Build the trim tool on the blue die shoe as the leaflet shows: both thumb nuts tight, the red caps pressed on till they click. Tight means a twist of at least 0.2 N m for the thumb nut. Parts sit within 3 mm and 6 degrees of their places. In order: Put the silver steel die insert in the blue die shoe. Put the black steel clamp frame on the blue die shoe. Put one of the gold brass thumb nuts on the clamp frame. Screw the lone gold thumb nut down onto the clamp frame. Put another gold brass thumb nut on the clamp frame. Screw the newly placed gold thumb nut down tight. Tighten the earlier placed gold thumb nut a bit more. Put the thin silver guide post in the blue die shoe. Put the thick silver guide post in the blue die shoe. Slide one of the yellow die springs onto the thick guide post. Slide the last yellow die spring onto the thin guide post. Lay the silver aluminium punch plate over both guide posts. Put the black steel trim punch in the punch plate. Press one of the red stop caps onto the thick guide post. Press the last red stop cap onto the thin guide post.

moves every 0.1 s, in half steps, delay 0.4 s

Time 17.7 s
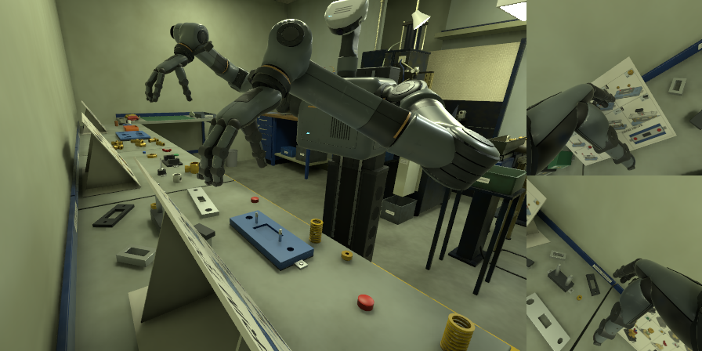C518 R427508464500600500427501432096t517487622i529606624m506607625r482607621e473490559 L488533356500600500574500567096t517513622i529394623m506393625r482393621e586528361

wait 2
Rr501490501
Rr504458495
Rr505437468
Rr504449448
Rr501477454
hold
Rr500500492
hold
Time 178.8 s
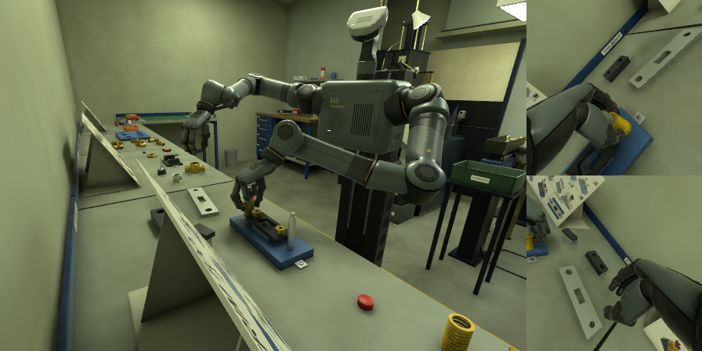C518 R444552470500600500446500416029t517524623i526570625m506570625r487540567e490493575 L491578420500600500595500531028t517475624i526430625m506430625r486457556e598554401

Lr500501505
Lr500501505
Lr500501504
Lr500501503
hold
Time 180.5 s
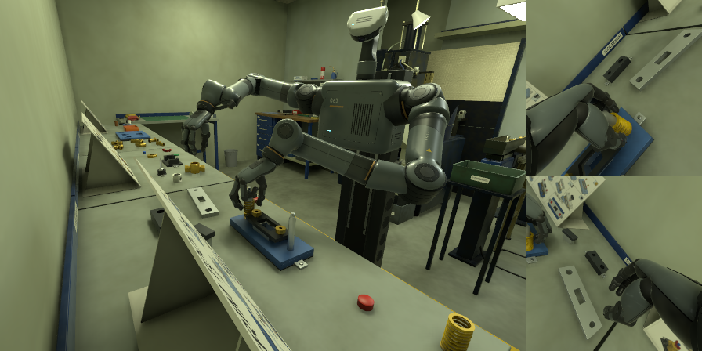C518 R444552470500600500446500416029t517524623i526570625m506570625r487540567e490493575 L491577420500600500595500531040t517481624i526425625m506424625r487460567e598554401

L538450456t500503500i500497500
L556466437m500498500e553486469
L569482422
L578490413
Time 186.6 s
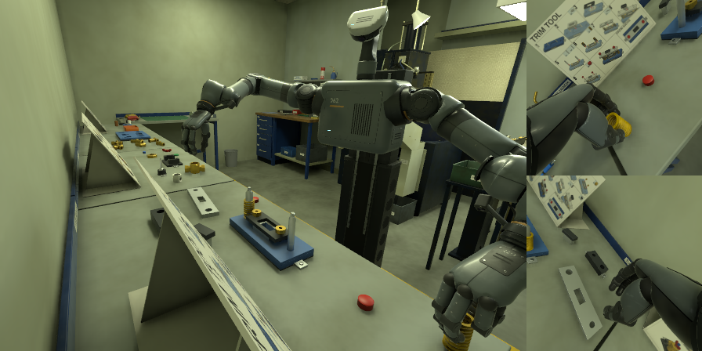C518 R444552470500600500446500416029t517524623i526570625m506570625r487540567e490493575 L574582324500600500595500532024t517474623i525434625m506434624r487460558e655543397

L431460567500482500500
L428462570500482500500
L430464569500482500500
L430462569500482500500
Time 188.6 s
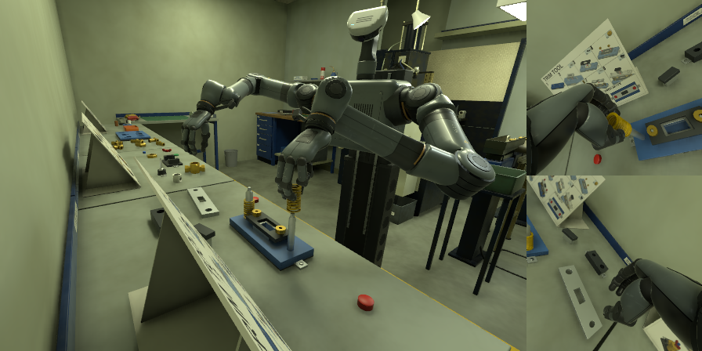C518 R444552471500600500446500416029t517524623i526570625m506570625r487540567e490493575 L517553380500600500567500574024t517474623i525434625m506435624r487458557e615545390

hold
L500504500
L499510501
L497524503
L499536501
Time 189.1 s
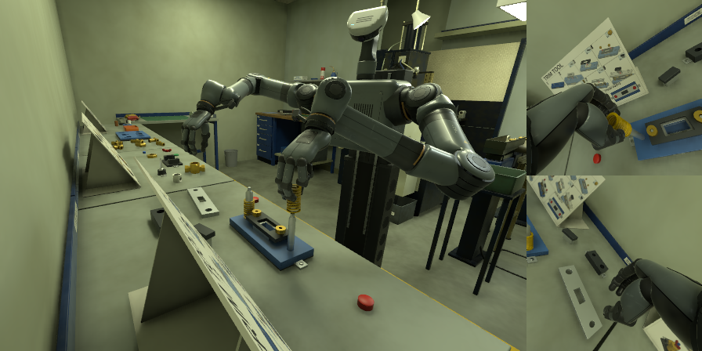C518 R444552471500600500446500416029t517524623i526570625m506570625r487540567e490493575 L517553380500600500566500575024t517474623i525434625m506435624r487458557e615545390

L500550500
L500558500
L501564501
L500562500
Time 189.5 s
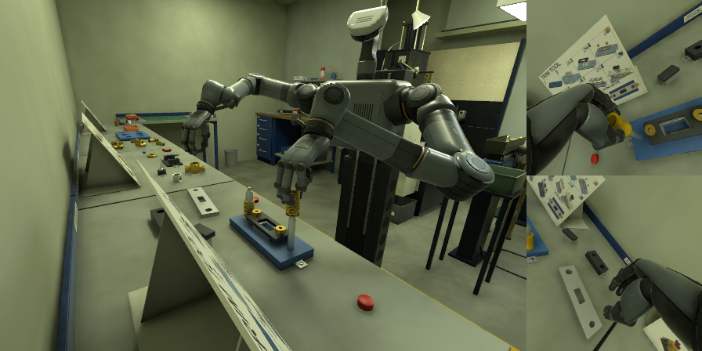C518 R444552471500600500446500416029t517524623i526570625m506570625r487540567e490493575 L516556381500600500567500575024t517474623i525434625m506435624r487458557e615546391

L500554500
L500544500
L500530503e510504502
L501518501
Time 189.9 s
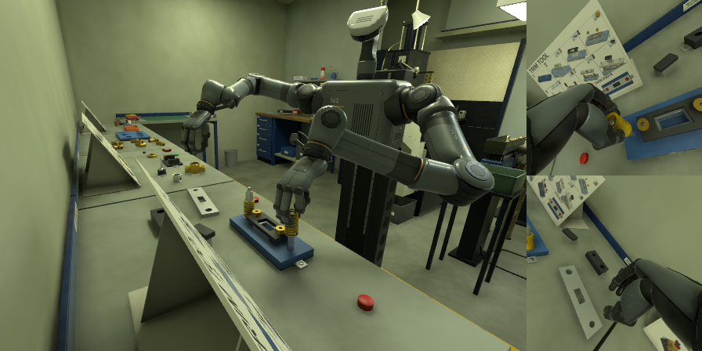C518 R444552471500600500446500416029t517524623i526570625m506570625r487540567e490493575 L516569381500600500566500575024t517474623i525434625m506435624r487458557e619550393

hold
Lt500488497m500506498r500499500
L500502500
hold
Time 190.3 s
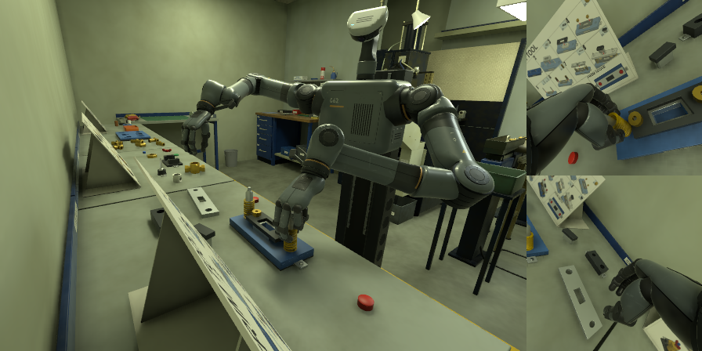C518 R444552471500600500446500416029t517524623i526570625m506570625r487540567e490493575 L516578381500600500566500575024t517474623i525434625m506435624r487458557e621553395

hold
L501500499
L500500497t501491498i500505499m500505499
L500500497t500497500i500502500m500502500
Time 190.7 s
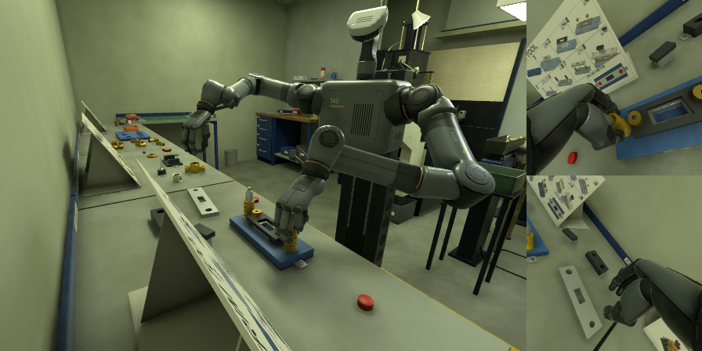C518 R444552471500600500446500416029t517524623i526570625m506570625r487540567e490493575 L516578381500600500566500575024t516474623i525434625m506435624r486457557e621553395

Lt500501500i500499500m500499500
Lt500501500i500498500
Lt500501500i500498500m500498500
Lt500502500i500497500m500497500
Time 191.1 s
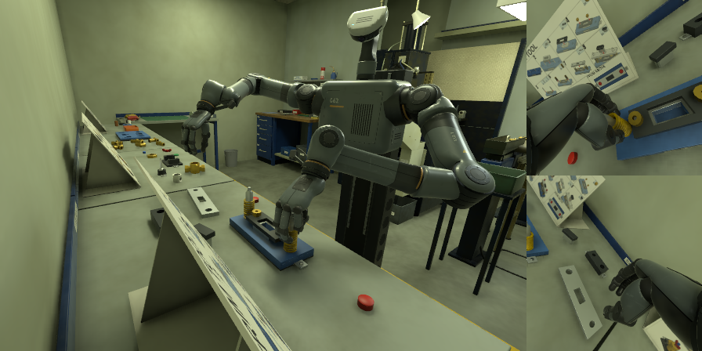C518 R444552471500600500446500416029t517524623i526570625m506570625r487540567e490493575 L516578381500600500566500575024t516475623i525434625m506434625r486457557e621553395

Lt500505500i501493500m500493500r500501501
Lt501506500i501493500m500493500r500501505
Lt501503500r500503507
Lr500502507
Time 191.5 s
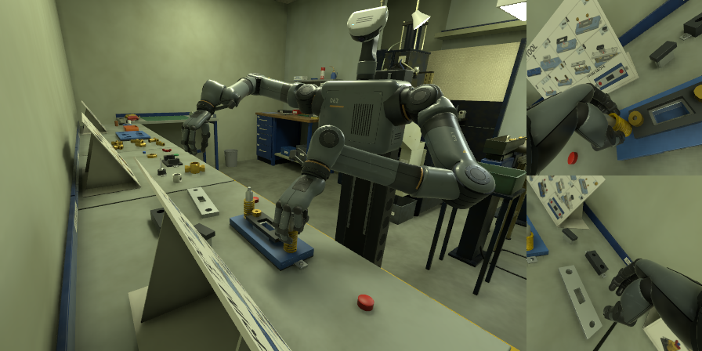C518 R444552471500600500446500416029t517524623i526570625m506570625r487540567e490493575 L516578380500600500566500575028t516477624i525432625m506433625r486457557e621553395

Lr500501505
hold
hold
Lr500500501
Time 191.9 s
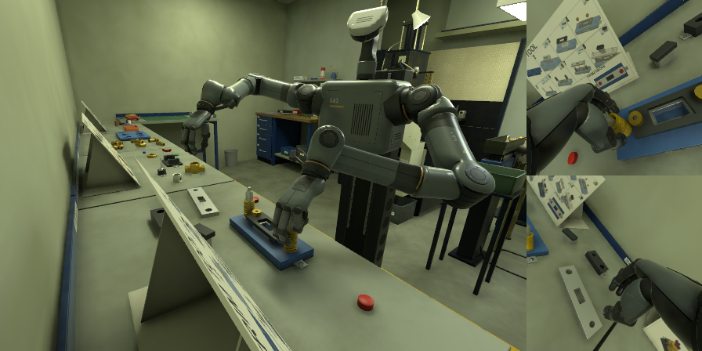C518 R444552471500600500446500416029t517524623i526570625m506570625r487540567e490493575 L516578380500600500566500575040t516482624i526425625m506425625r487459562e621553395

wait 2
R504512496500506500500 L500490500
R507530490500518500500t500496500i500503500m500503500 L500478500
R515556483501534499500t500491500i501509500m500508500 L500460500
R522576477501548499500t500486500i501514500m500513500 L503446497500502500500
R526586473500554500500t500484500i501516500m500516500 L512442489500504500500
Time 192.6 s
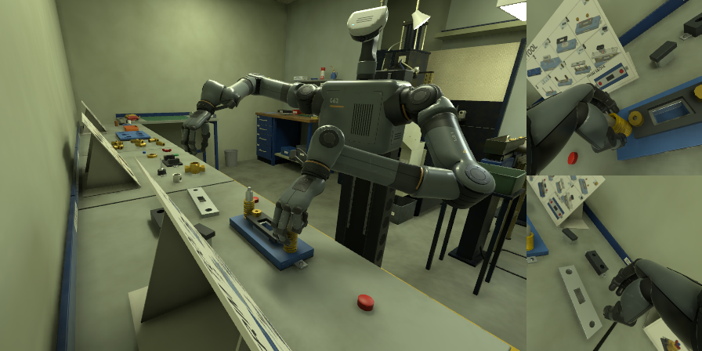C518 R444552471500600500446500416029t517524623i526570625m506570625r487540567e490493575 L516578380500600500566500575040t516482624i526425625m506425625r487460567e621553395

R526582473499552501500 L522446477500508500500
R519562479499540501500 L539460460500518500500
R512540486500524500500 L560480444500524500500
R507518493500512500500 L577498430501528499500
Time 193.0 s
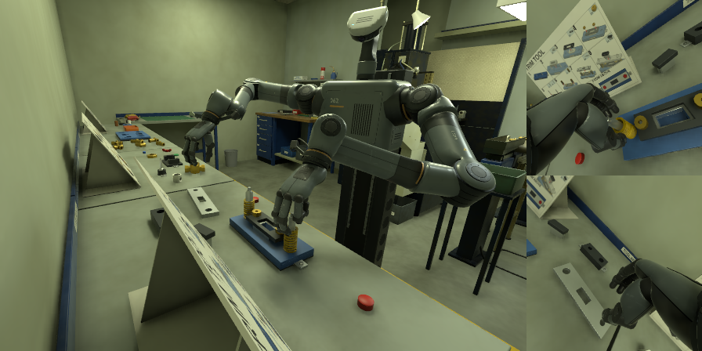C518 R447563467501600501428501431045t517516623i526578625m506578625r487540567e487501572 L516570380500600500567500574040t517482624i526425625m506425625r487460567e620551393

R504506499 L585506421501532499500
L586510416500536500500
L585512418500534500500
L576510426500530500500
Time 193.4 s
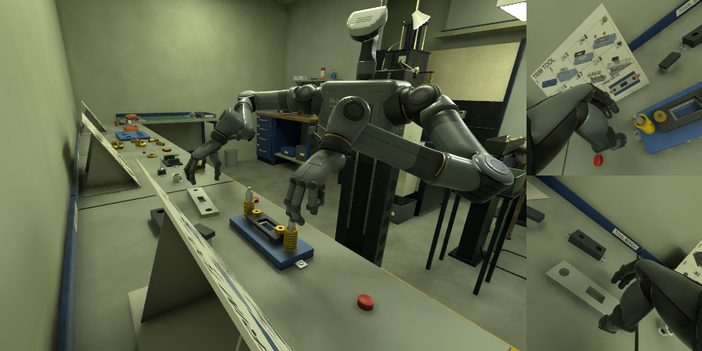C518 R451576463500600500411500455067t516505623i527589625m506589625r487540567e483514564 L525562372500600500575500566040t517482624i526425625m506425625r487460567e629547391

L563508438500524500500
L545506458500518500500
L528502474500512500500
L513502488
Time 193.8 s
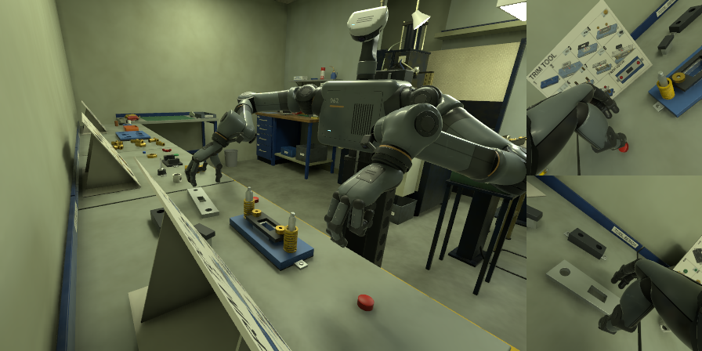C518 R451577463500600500410500457068t516505623i527589625m506589625r487540567e482515564 L543564354500600500589500545040t517482624i526425625m506425625r487460567e647541392

hold
L500500500
hold
hold
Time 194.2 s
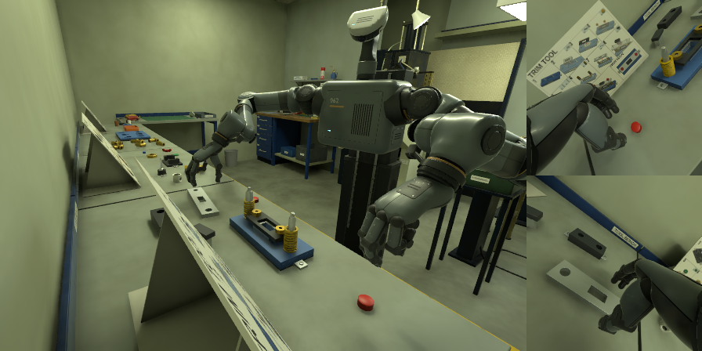C518 R451577463500600500410500457068t516505623i527589625m506589625r487540567e482515564 L554565344500600500595500532040t517482624i526425625m506425625r487460567e653538393

R499504496
R496512490
R492524483
R489534477
R489540477
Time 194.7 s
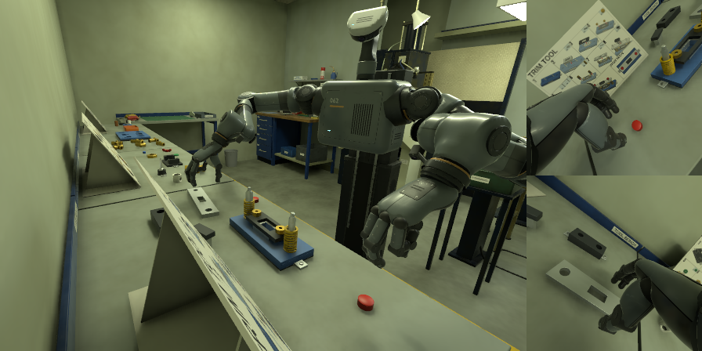C518 R451577463500600500410500457068t516505623i527589625m506589625r487540567e482515564 L554566343500600500595500531040t517482624i526425625m506425625r487460567e653538393

R492542483
R495538491
R497532497t500502500i500498500m500497500
R500522500t500506500m500498500
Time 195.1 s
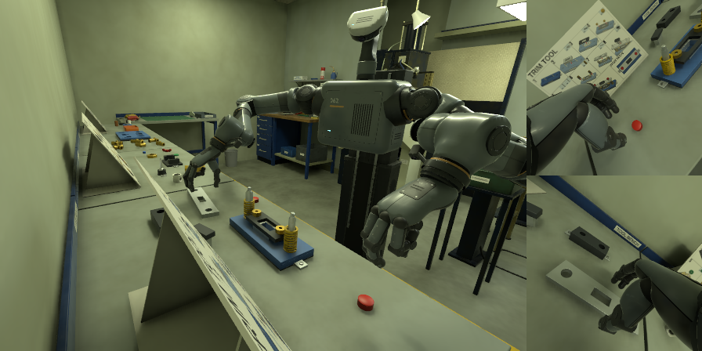C518 R450582459500600500410500457068t516505623i527589625m506589625r487540567e481520560 L554565343500600500595500531040t517482624i526425625m506425625r487460567e653538393

R501514501t500502500i500498500
R500506500501500501500m500499500
R500502500
hold
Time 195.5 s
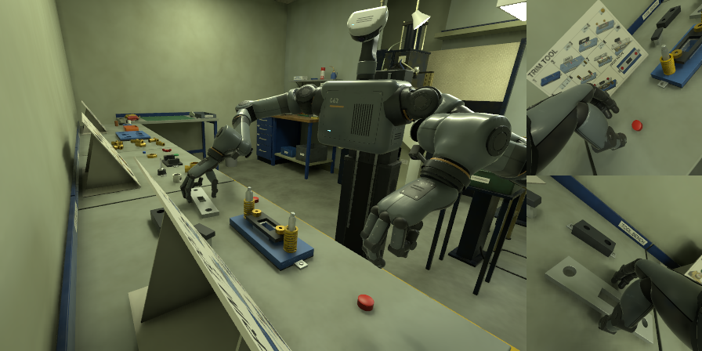C518 R448589457500600500410500457068t516505623i527589625m506589625r487540567e481525557 L554566343500600500595500531040t517482624i526425625m506425625r487460567e653538393

Rt500503500i500497500m500497500
Rt500506500i499491500m500492500
Ri499489500m500488500
Rt500505500i500495500m500495500
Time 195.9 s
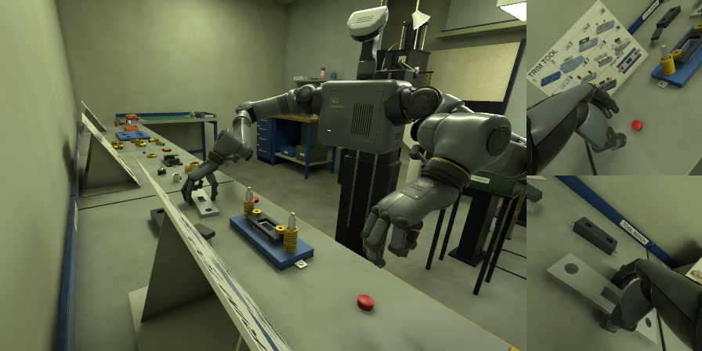C518 R448592456500600500410500456063t516508623i527587625m506587625r487540567e481526556 L554566343500600500595500531040t517482624i526425625m506425625r487460567e653538393

Rt500505500i500502500m500502500
Rt501514499i500494499m500495498r500500499
Rt502528495i499486498m500487497r500500497
Rt504539490i498479496m500480494
Rr500500497
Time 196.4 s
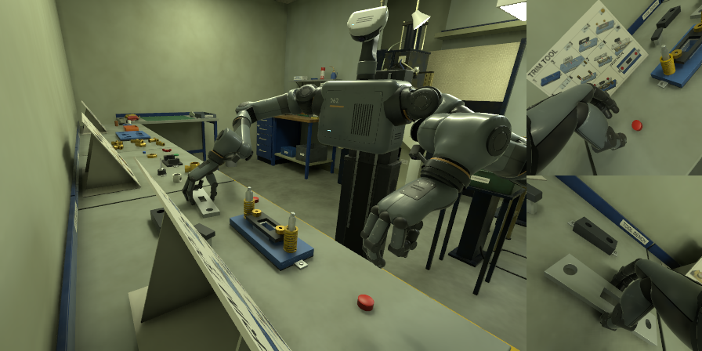C518 R448592457500600500410500456051t516511623i526579625m506579625r487540567e481526556 L554566343500600500595500531040t517482624i526425625m506425625r487460567e653538393

Rt504540489i498479496m500480495r500500497
Rr500500497
Rt504538489i498480496r500500497
Rt504536491i499482497m500483495r500500497
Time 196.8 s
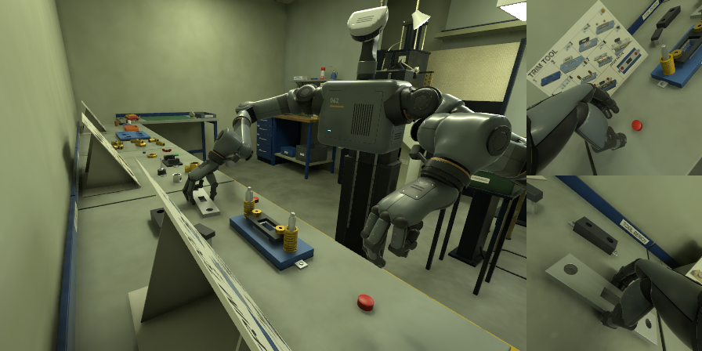C518 R449592457500600500410500456048t516514623i526578625m506578624r487540564e481526556 L554565343500600500595500531040t517482624i526425625m506425625r487460567e653538393

Rt503530493i499485497m500486496
R500496500t503527495i499487498m500487497r500501498
R500488500500496500500t503524496i499488498m500488497
R503478497500486500500t502523496m500489497r500501499
